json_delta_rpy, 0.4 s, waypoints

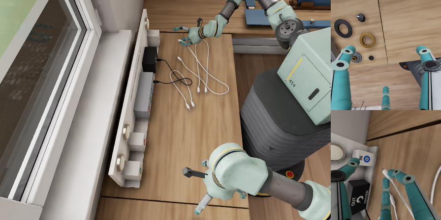R 362 -619 783, 51 -59 -63, -41 48 -77, 51, tips 0 -73 147, 12 7 149, -12 7 148. L 561 242 991, 0 0 -100, 0 -100 0, 142, tips 0 82 147, 71 -41 147, -71 -41 147. Base. Camera 716 337 1690, -11 -50 -86, -96 29 -4

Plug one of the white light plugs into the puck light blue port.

{"right": {"position": {"x": 44.7, "y": -53.5, "z": -2.6}, "rotation": {"roll": -1.2, "pitch": -0.9, "yaw": 24.8}, "grip": 0.25, "thumb": {"thumb_x": 0.0, "thumb_y": 0.1, "thumb_z": 0.4}, "index": {"index_x": -3.8, "index_y": -0.3, "index_z": -1.5}, "middle": {"middle_x": 4.0, "middle_y": -0.3, "middle_z": -1.4}}, "left": {"position": {"x": 0.2, "y": 0.0, "z": -0.1}}, "base": {"forward": 0.1, "left": -0.1, "turn_left": 0.0}}
